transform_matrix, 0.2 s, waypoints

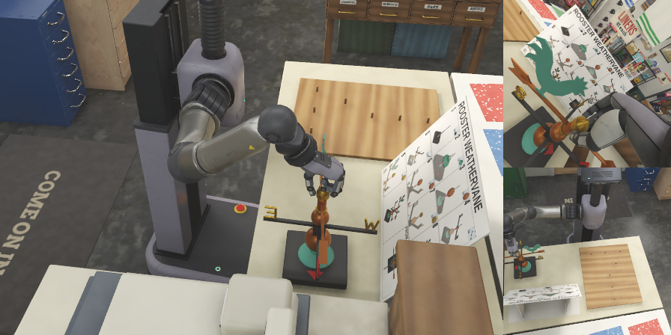R 426 -468 1023, -1 1 -100, 99 17 0, 17, tips 13 18 104, 12 57 105, 5 38 60, -8 35 52. Base. Camera 486 -1252 1799, -19 71 -67, 97 25 -1
matrix: -0.165 0.986 -0.005 0.426 0.986 0.165 0.012 -0.468 0.012 -0.003 -1.000 1.023; gripper: 0.017; thumb: 0.013 0.018 0.104; index: 0.012 0.057 0.105; middle: 0.005 0.038 0.060; ring: -0.008 0.035 0.052
base: 0.000 0.000 0.000

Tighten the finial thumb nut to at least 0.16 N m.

matrix: -0.165 0.986 -0.005 0.426 0.986 0.165 0.012 -0.468 0.012 -0.003 -1.000 1.024; gripper: 0.007; thumb: -0.003 0.026 0.105; index: 0.027 0.050 0.105; ring: -0.008 0.035 0.051
base: 0.001 0.001 0.001
